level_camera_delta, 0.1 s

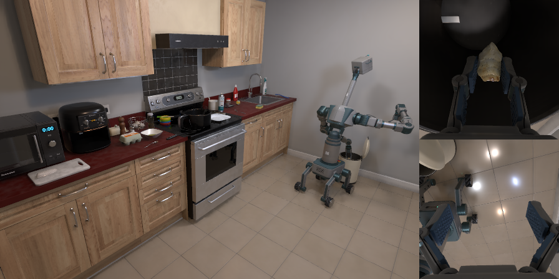R 1971 824 2485, 0 100 0, 58 0 -82, 96. L 1750 1336 2800, 17 98 -8, 87 -19 -46, 32. Base. Camera 1649, 0 36 93, 100 0 0

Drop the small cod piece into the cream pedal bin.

R500500500 L500500500499500499533 B500500500
